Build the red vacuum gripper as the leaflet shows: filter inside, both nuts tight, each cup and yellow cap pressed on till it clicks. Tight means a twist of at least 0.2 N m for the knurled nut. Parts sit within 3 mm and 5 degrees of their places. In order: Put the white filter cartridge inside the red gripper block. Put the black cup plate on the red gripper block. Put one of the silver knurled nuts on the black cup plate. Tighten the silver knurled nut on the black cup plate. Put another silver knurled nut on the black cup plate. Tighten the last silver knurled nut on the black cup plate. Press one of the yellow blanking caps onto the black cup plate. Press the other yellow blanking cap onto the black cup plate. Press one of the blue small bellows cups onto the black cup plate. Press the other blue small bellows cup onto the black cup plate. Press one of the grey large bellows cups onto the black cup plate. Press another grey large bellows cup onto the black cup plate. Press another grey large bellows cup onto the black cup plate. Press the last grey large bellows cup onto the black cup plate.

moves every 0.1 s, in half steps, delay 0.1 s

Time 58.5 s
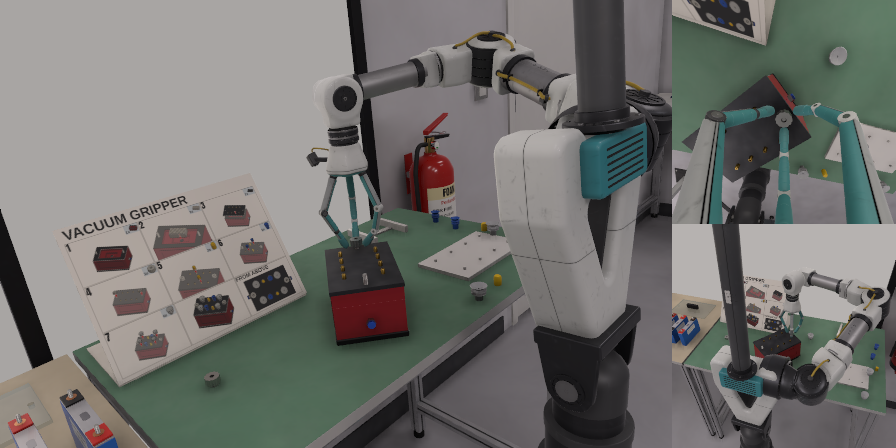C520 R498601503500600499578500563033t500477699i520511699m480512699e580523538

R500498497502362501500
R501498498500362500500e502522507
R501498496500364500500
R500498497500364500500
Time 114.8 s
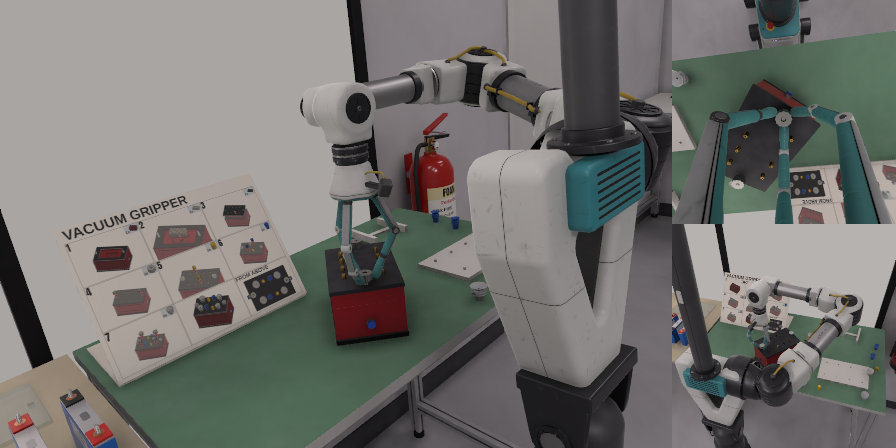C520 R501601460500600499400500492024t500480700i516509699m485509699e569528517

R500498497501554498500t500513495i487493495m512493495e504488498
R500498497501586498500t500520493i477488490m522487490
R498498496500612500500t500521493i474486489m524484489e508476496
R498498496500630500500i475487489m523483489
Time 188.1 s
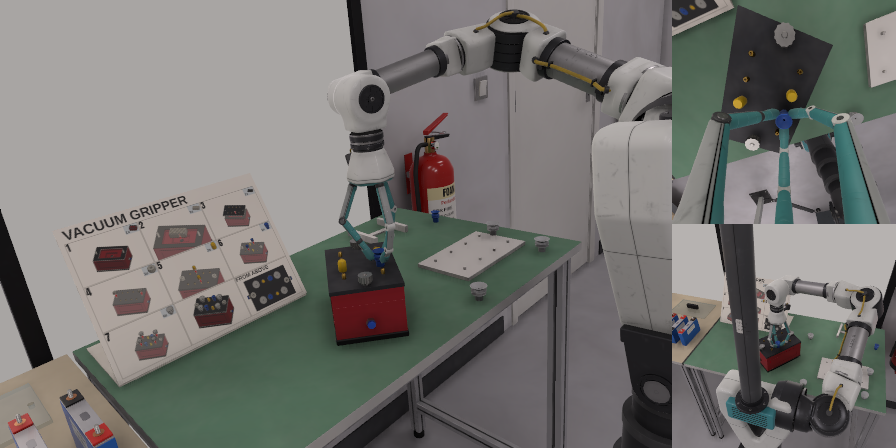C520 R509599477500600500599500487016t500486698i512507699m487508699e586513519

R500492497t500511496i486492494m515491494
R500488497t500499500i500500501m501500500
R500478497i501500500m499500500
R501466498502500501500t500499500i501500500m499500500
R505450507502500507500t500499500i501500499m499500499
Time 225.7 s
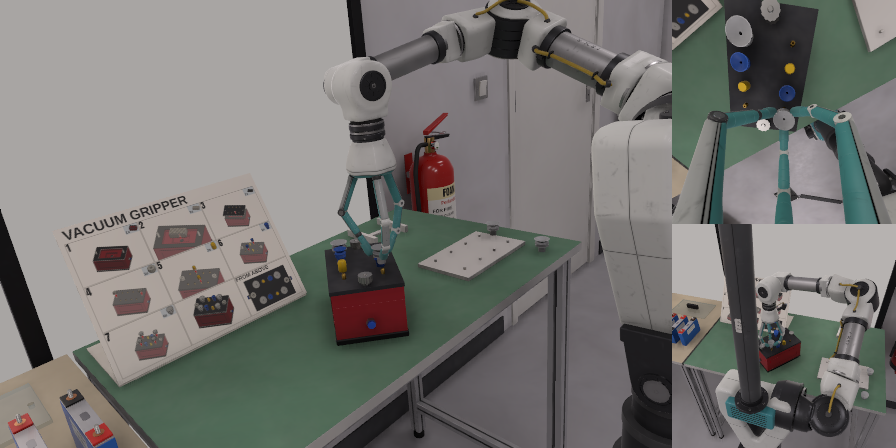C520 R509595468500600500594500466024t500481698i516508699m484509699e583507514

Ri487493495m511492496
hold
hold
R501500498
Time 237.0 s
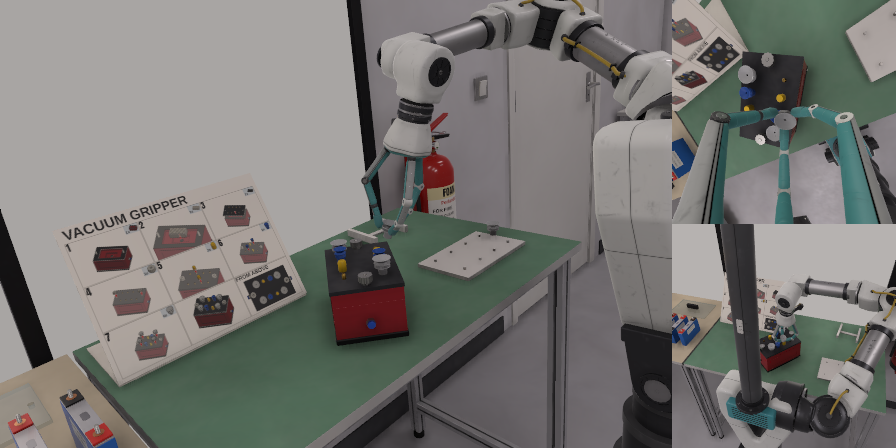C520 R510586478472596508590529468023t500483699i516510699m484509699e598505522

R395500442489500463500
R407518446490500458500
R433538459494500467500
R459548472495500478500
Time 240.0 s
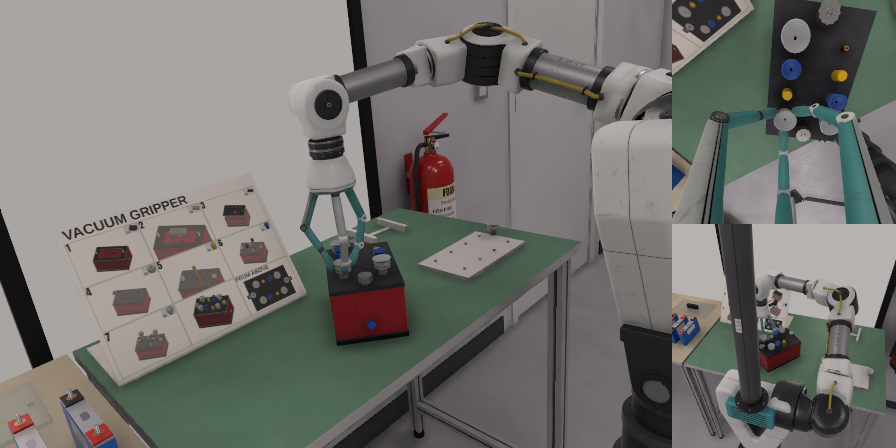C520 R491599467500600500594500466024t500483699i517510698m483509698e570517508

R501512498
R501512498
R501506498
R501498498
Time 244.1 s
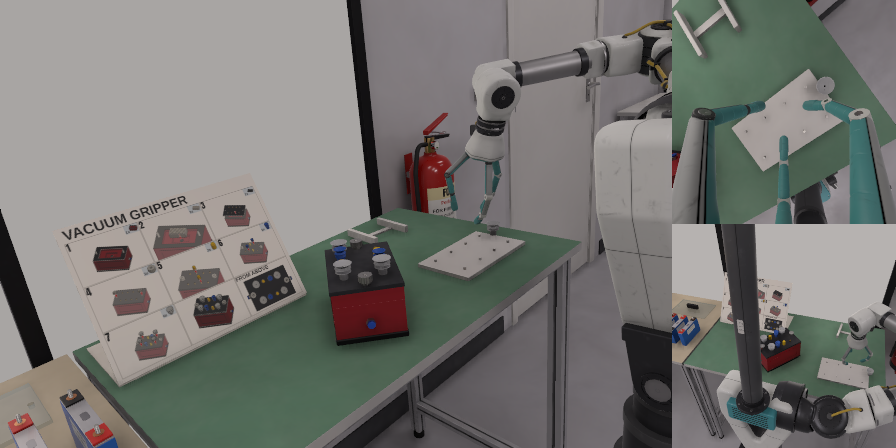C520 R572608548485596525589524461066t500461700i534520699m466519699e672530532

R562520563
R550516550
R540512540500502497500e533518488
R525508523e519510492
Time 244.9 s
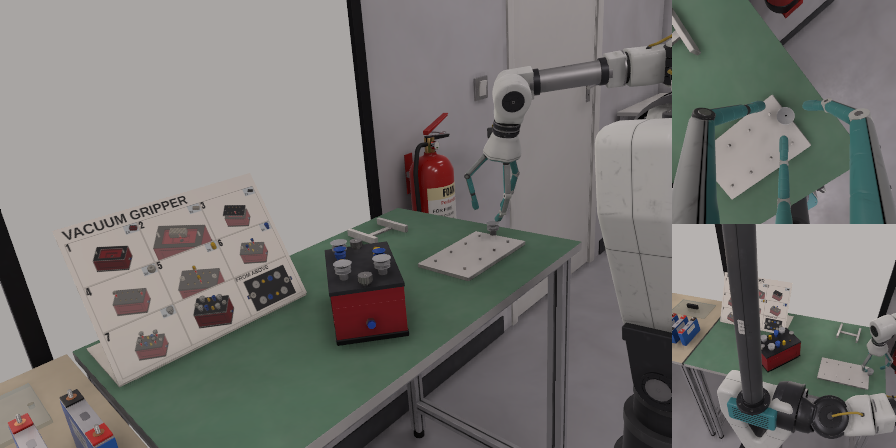C520 R585613561490596524589520459066t500461700i534520699m466519699e680534529

hold
hold
hold
R498496499
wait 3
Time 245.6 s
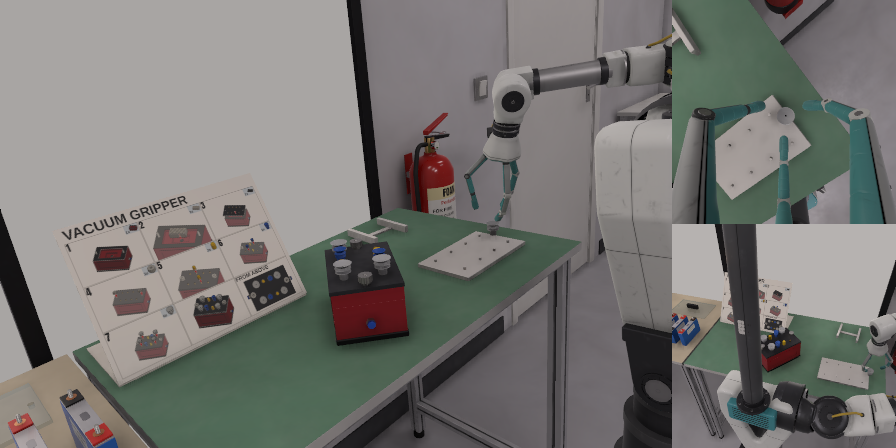C520 R585613561490596525589520459066t500461700i534520699m466519699e679534529

R498510499488500496500t500503500i498499500m502499500
R497522500478500490500t500508500i493496500m507496500
R496534505469500488500t500503500i496498500m503498500
R496538505467500487500t500510498i487493497m513493498
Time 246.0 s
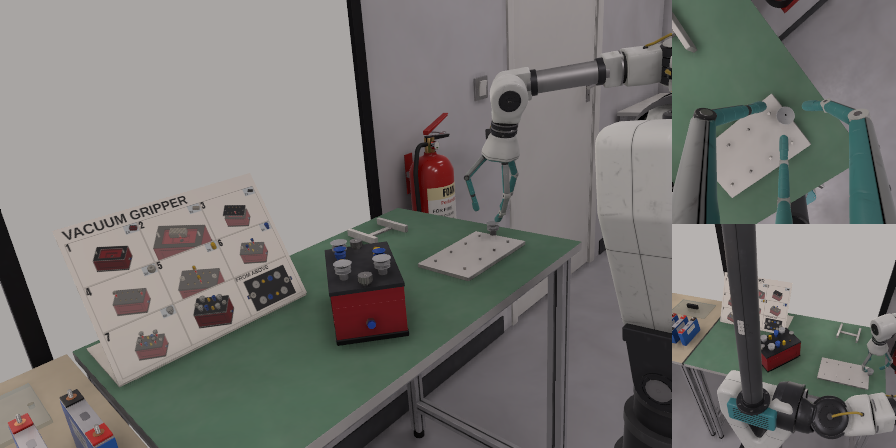C520 R585615561493598517590514458056t500466700i530517700m470517699e675534531

R497536503472500487500t500504500i497499500m503499500
R500532500479500491500t500501500i499499500
R498524499t500509498i490494498m510494498
R500516497494500498500t500500501i500500501m500500501
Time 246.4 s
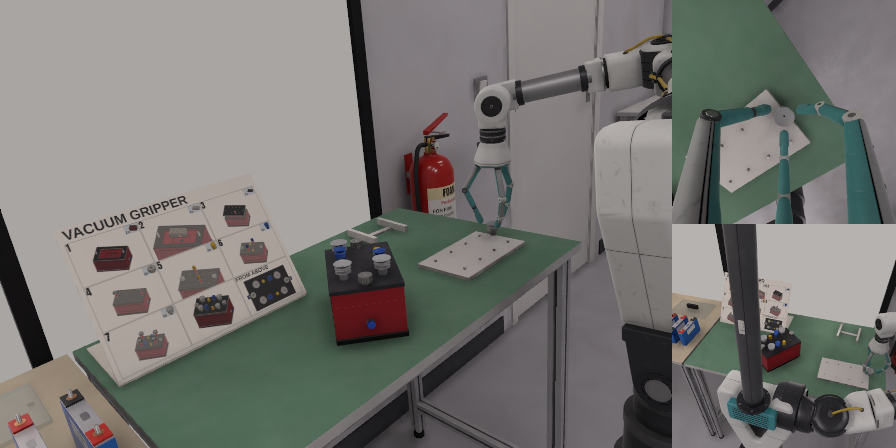C520 R585621561499600503590502457046t500471699i525515699m475515699e670534534

R500508497t500506499i494496499m507496499
Rt500495502i506503502m494503502
hold
Rt500496501i505503501m495503501
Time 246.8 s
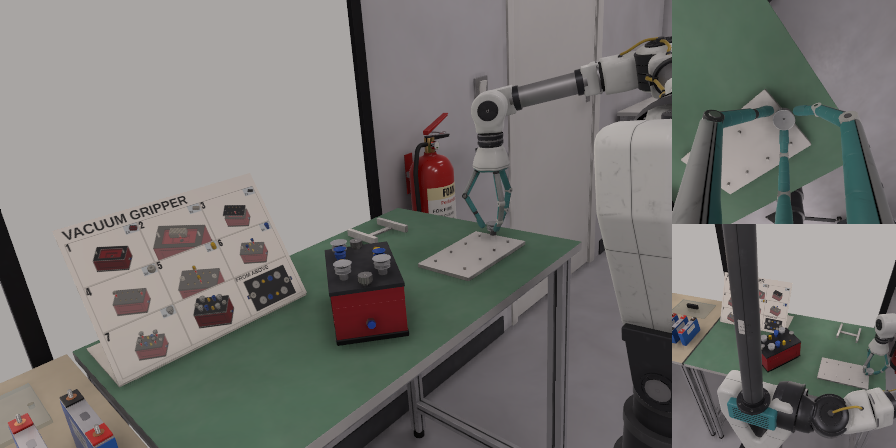C520 R585624561500600500590500457038t500474699i522512699m478513699e669535534

hold
hold
Rt500506500i496498500m505497500
hold
Rt500505500i496498500m505497500
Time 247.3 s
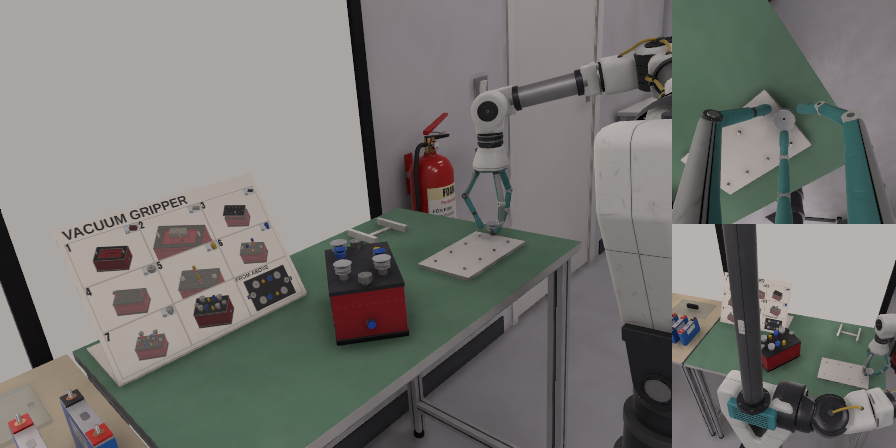C520 R585624561500600500590500457042t500473700i524514699m476514700e669535534

Rt500506500i496498500m505497500
Ri496498500m505497500
Rt500506500i496498500m505497500
Rt500503499i497498499m504498499
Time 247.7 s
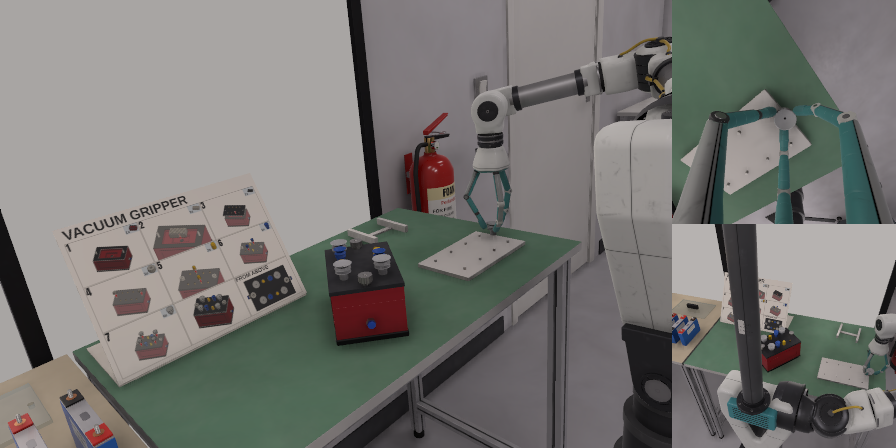C520 R585624561500600500590500457029t500481700i519511700m483510700e669535534

Rt500507497i491495497m509495496
Rt500511496i486492495m514491494
Ri485492495m514491494
R501488496i486492495
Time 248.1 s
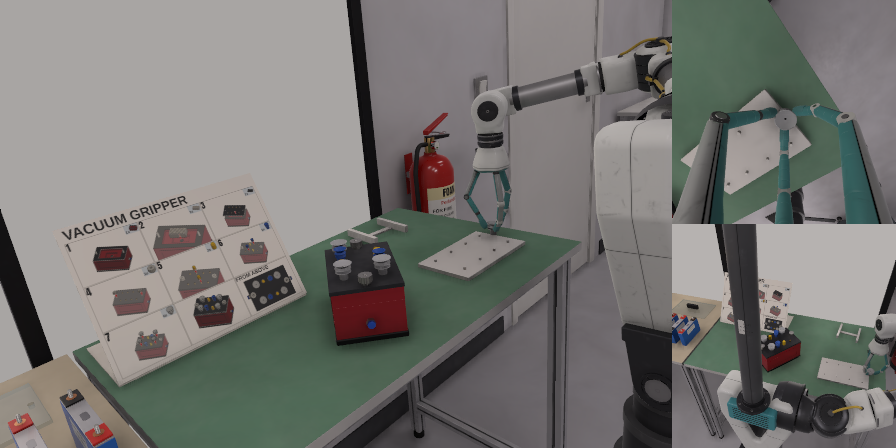C520 R585624561500600500590500457026t500482699i519511699m484510699e669535534

R500474497
R492458488506498502500
R480446474517496508500i488493496
R465442457526494513500e519482489
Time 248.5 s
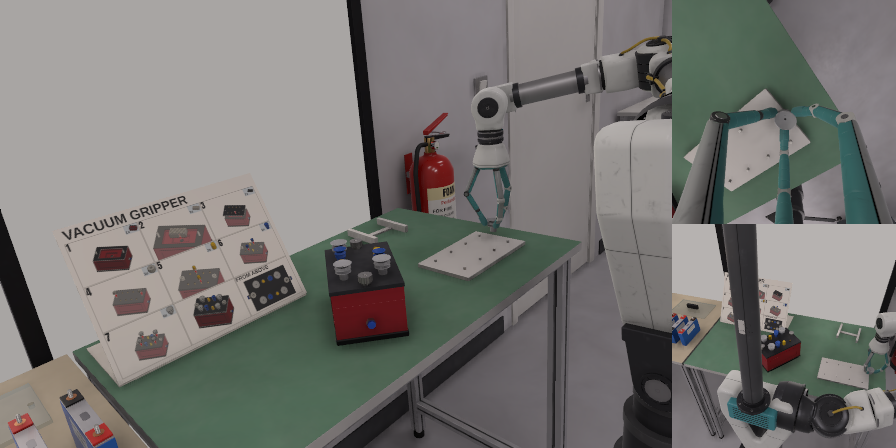C520 R584620560499600501590501457024t500482699i517510699m485509699e670534534

R454448445535490518500e519482489
R442456435535486520500e509478492
R431462426529480518500
R417464418520474513500t500510497m511491496
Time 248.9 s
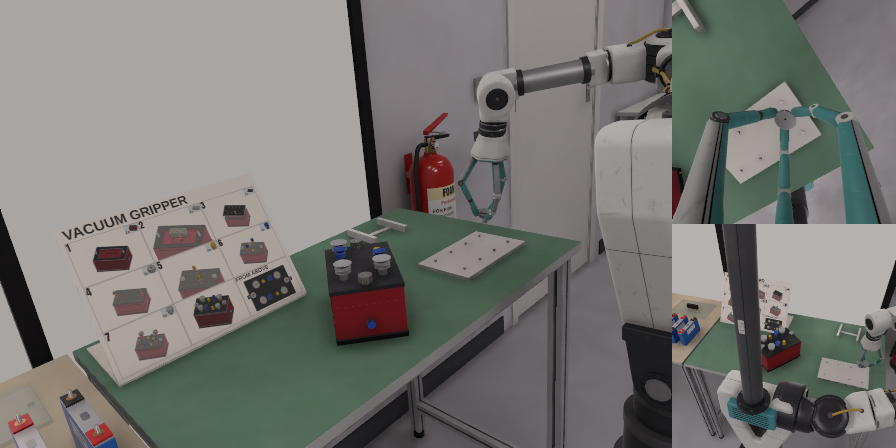C520 R575612553489597520592517464023t500482699i517509699m485509699e671530533

R406464412512470507500
R400466407505468504500e419462515
R399466406502466501500e410462513
R397464405499466502500e407458507
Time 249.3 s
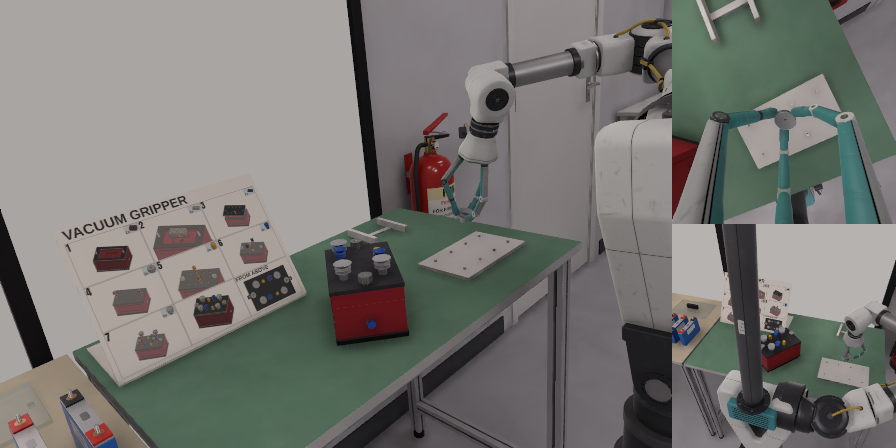C520 R560606540481595524596523482023t500483699i516509698m485509699e657523535

R397464405499466502500
R397464405499468502500
R397466405500466503500
R397466405500466500500
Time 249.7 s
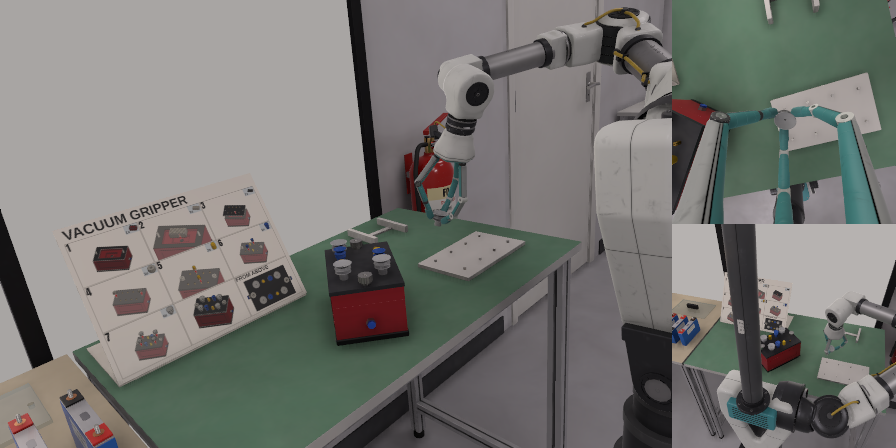C520 R544601526478595520597523498023t500483699i516509699m485509699e644518536

R396466406498466499500e392474485
R399466411493470489500
R406468422489472478500
R413472430484476469500
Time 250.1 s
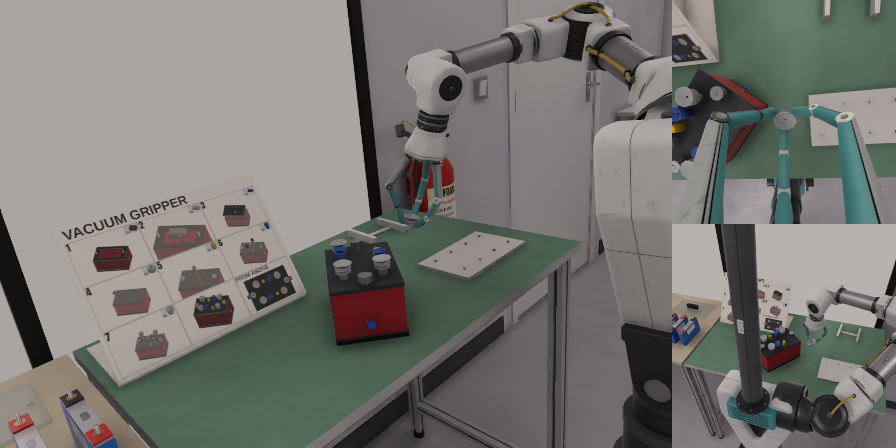C520 R527596511476596515596522516023t500483699i516509699m485509699e625513534

R416476435482480465500
R423482436482486468500
R434490442487490474500
R454500455
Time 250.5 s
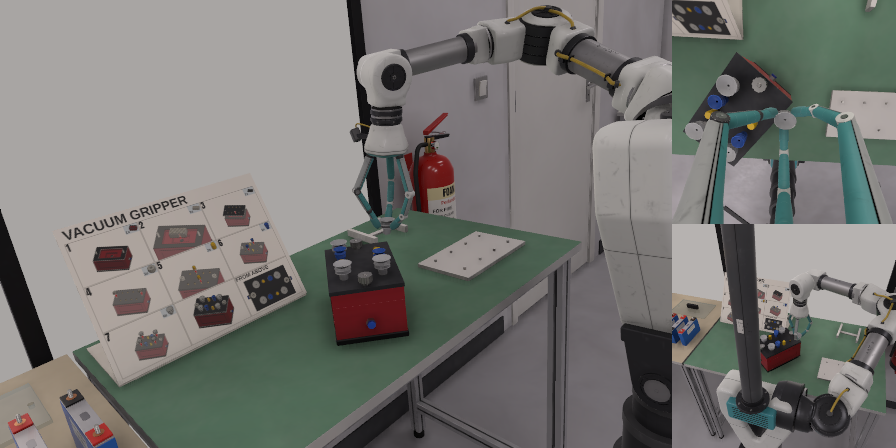C520 R512592499495600502596504527023t500483699i516509699m485509699e597513526

R474514474498498493500
R492518488
R498514496
hold
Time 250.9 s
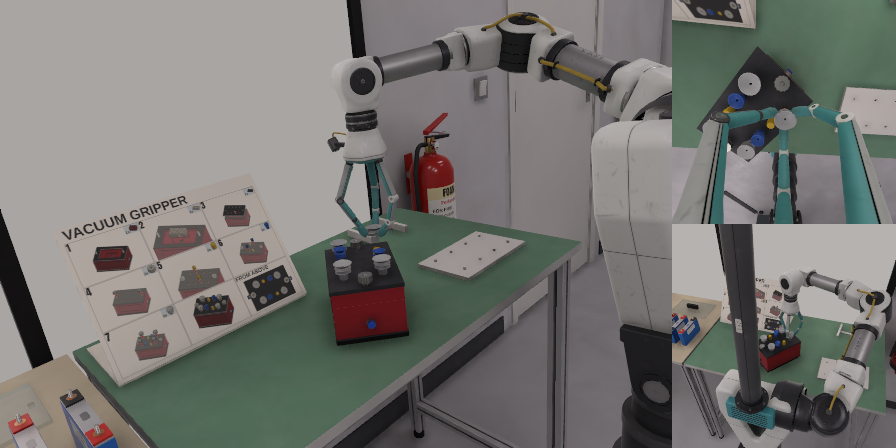C520 R508594495500600500596500528025t500482699i517510699m484509699e592515524

hold
hold
R500502497
R498506496
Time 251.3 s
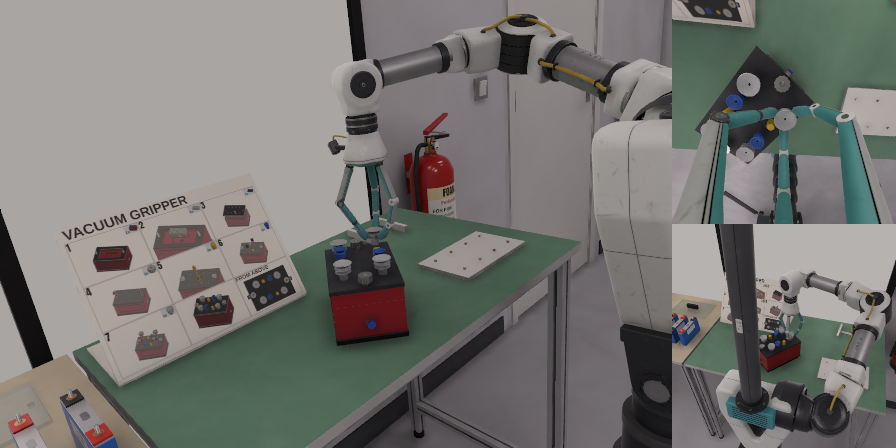C520 R508595495500600500596500528025t500482699i518510699m483509699e591515524

R498508496
R498508496
R500508497
R501508496
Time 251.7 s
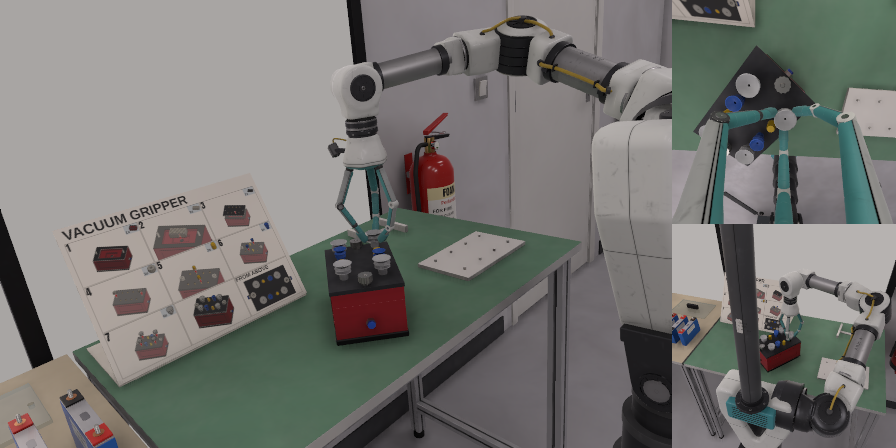C520 R507596494500600500596500528026t500482699i518510699m483509699e591516524

R501508496
R500510497
hold
hold
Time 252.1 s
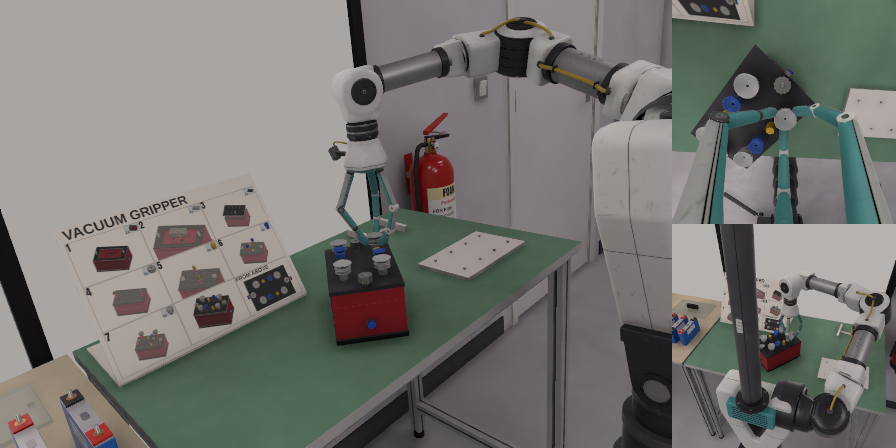C520 R507598494500600500596500528026t500482699i518510699m483509699e591517524

hold
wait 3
R501500496i487492496m514492495
hold
hold
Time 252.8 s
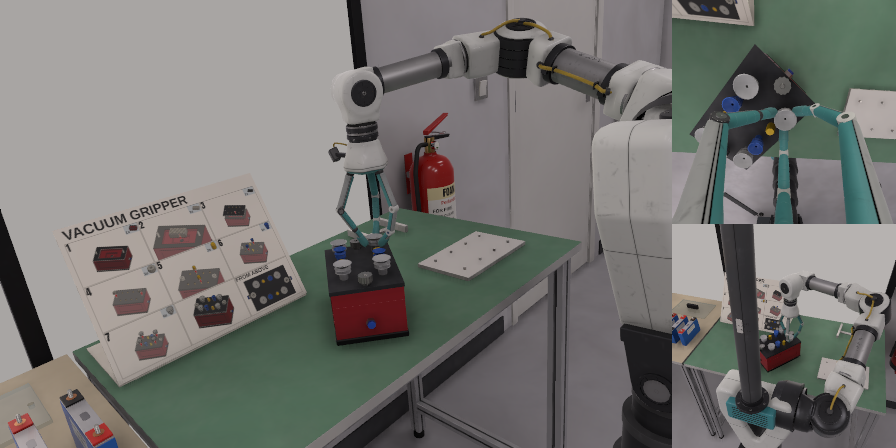C520 R507598494500600500596500528026t500482699i518510699m484509699e591517524

hold
R501504496t500513496i483490494m516490494
R501508496t500520493i474485489m525484489
R500512497t500522492i471484488m528483488
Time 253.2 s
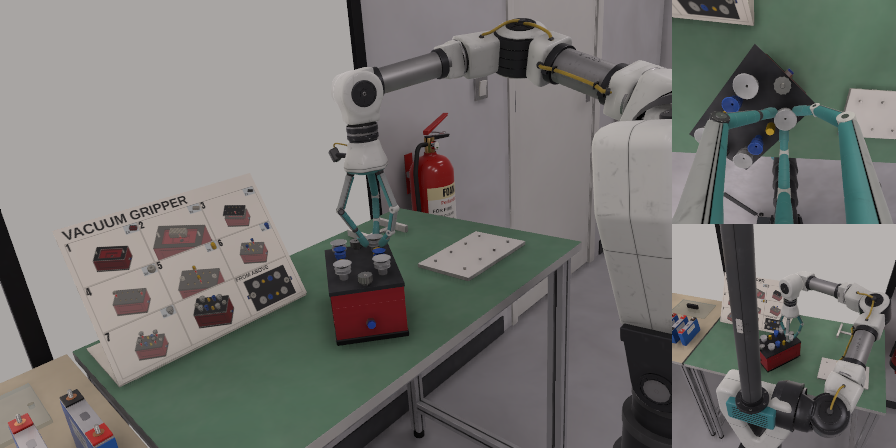C520 R507599494500600500596500528026t500482699i518510699m484510699e591517524

R501516498m528483487
R501516498t500522492
R501516498e499506502
R501508498
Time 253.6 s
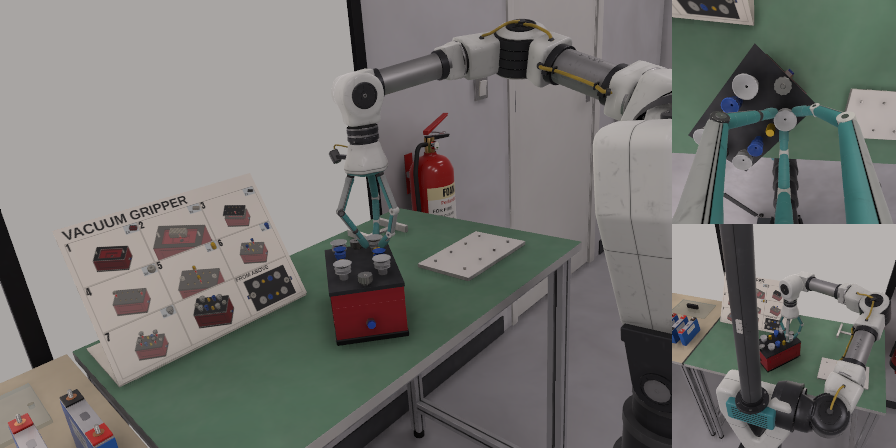C520 R507599494499600500596500528024t500483698i518510698m484509699e591518525

R501502498
R501496498
R503490497
hold
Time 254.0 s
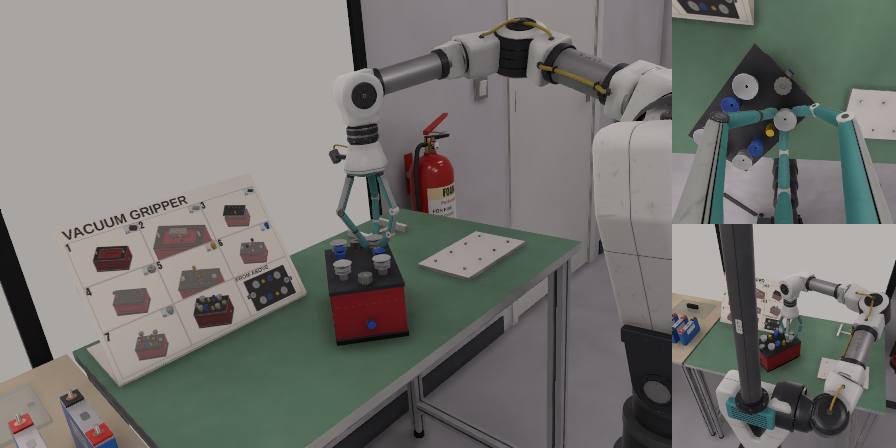C520 R507599494500600500596500528024t500483699i518510698m484509699e591517524

hold
hold
R503490497t500511496i485492495m515492495
R503486497t500501500i499500500m500500501
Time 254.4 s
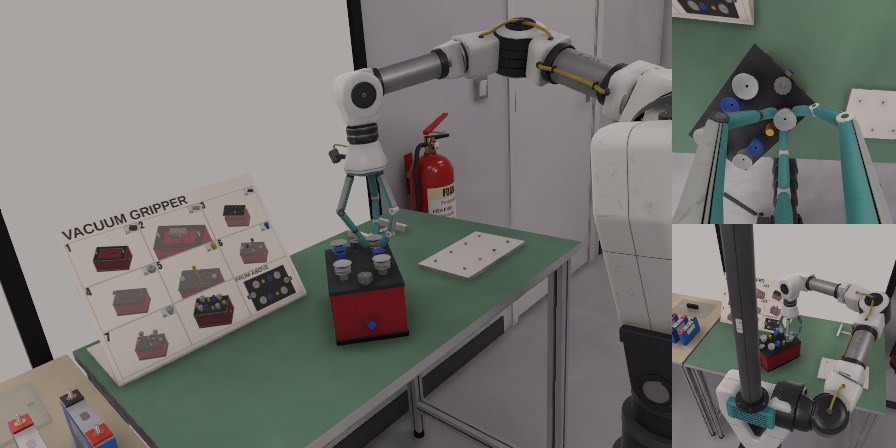C520 R507599494500600500596500528025t500482699i518509699m484509699e591517524

R501480496t500499500i501501500m499500500
R500472497t500499500i501501500m499501500
R500458497t500499499i501501499m499501499
R501444498t500499499i501501499m499501499
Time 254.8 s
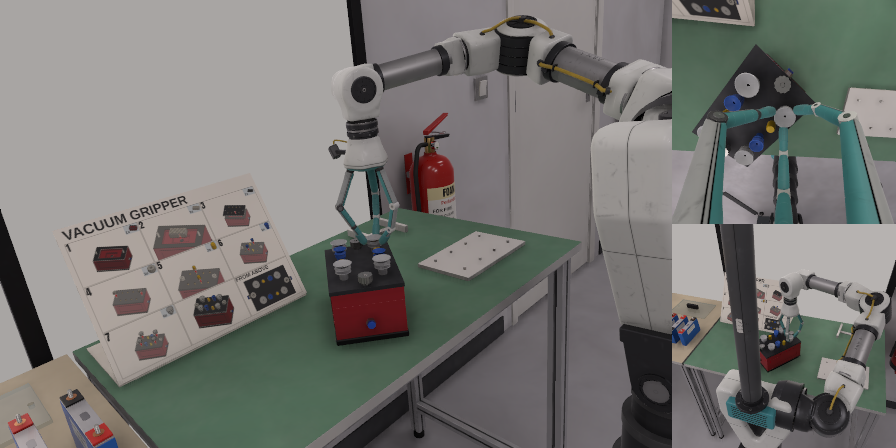C520 R508595494500600500596500528031t500479699i521511699m481510700e591515524

R505426497t500492500i507504500m493505500
R512412492t500486501i512507501m488508500
R521402486t500485501i512508501m487508501e526454490
R531400484502500504500i507505500m491505500
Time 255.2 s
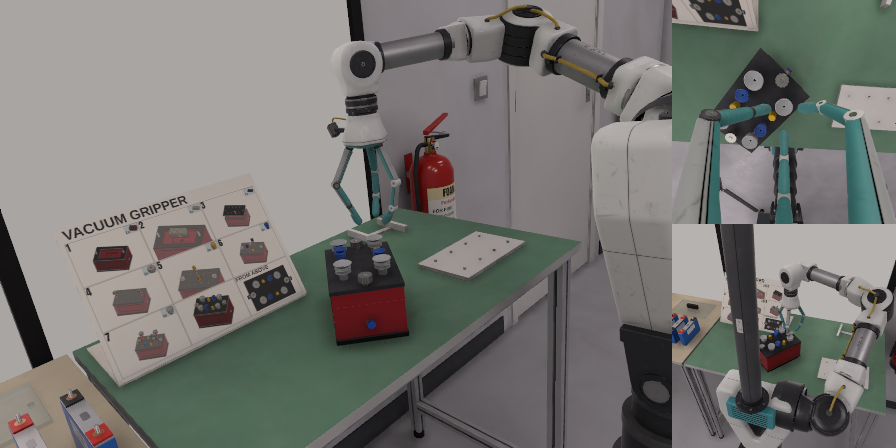C520 R509582494500600500596500528057t500465699i531518699m470517699e594509522

R537412483506500515500
R539430483512500527500t500498500
R539446483514500537500t500499500
R539454483513500538500
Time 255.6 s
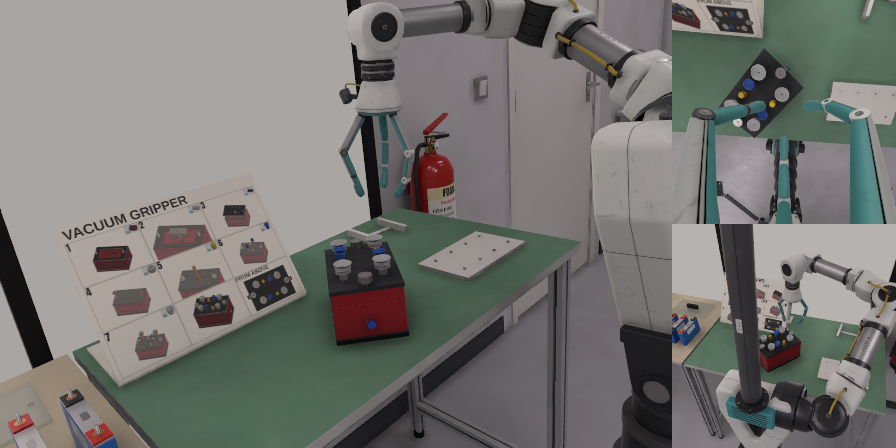C520 R514570492487599506595511528066t500461700i534520699m466520699e605502523

R537462483511500532500
R531466484508500522500
R520478488506500512500
R509488492
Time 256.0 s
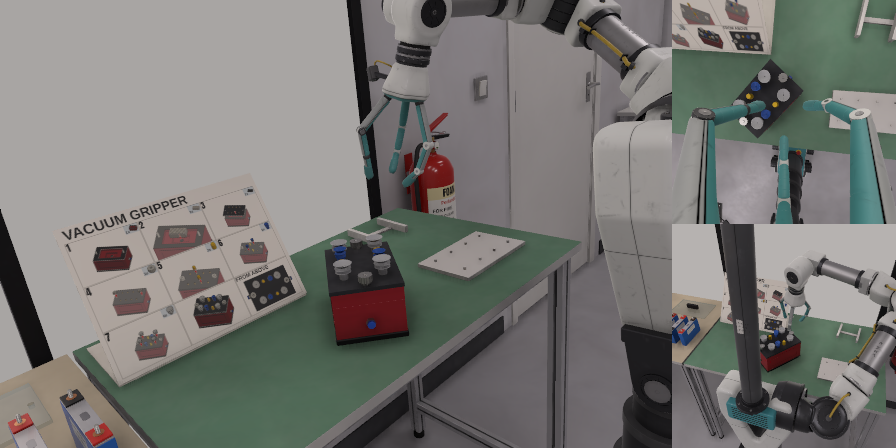C520 R519564490472595511593524529066t500461700i534520699m466520699e616499525

hold
hold
hold
hold
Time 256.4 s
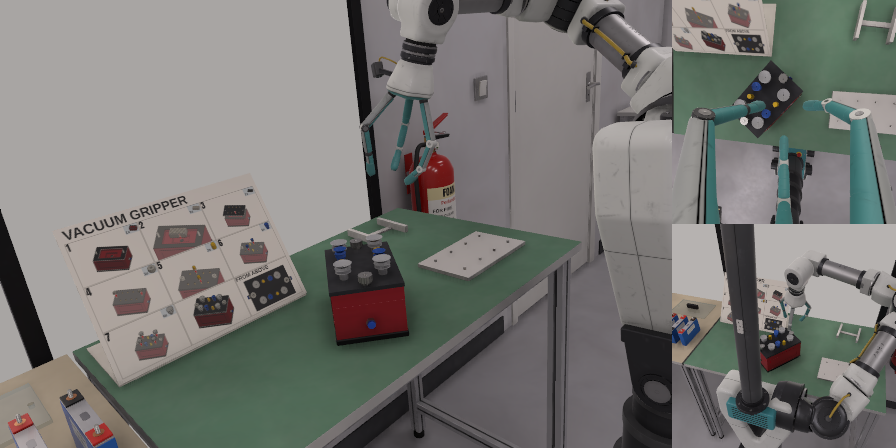C520 R519563490471595511592524529066t500461700i534520699m466520699e617498525

hold
hold
hold
hold
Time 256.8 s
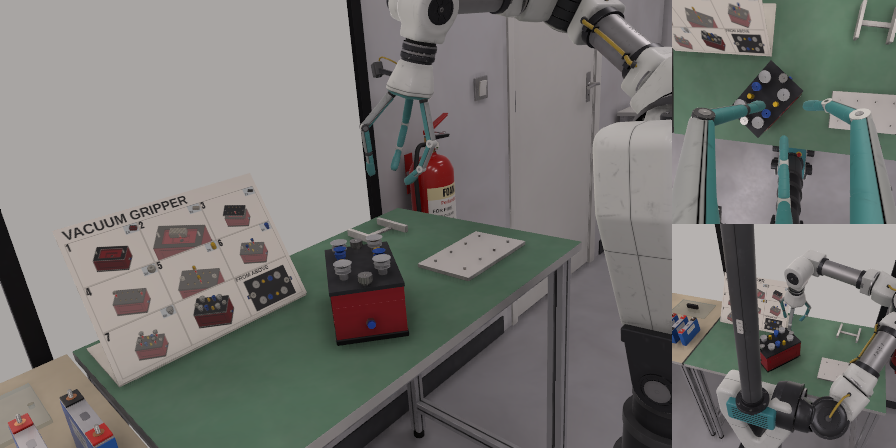C520 R519563490472595511592524529066t500461700i534520699m466520699e617498525

hold
hold
hold
hold
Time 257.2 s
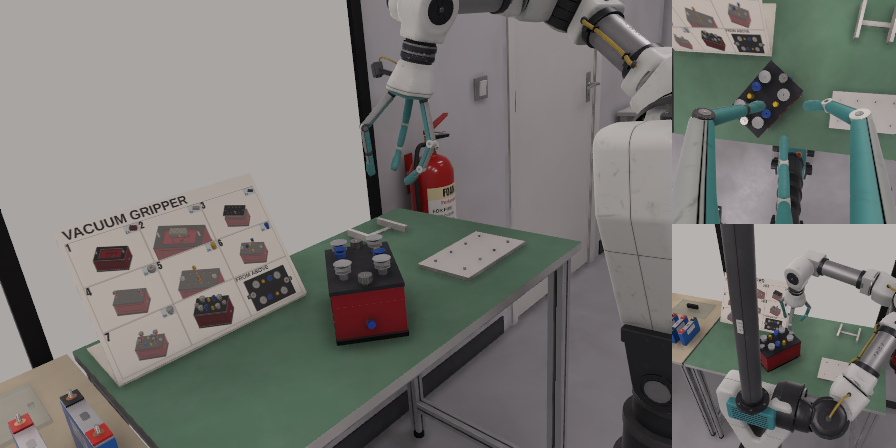C520 R519563490472595511592524529066t500461700i534520699m466520699e617498525

done
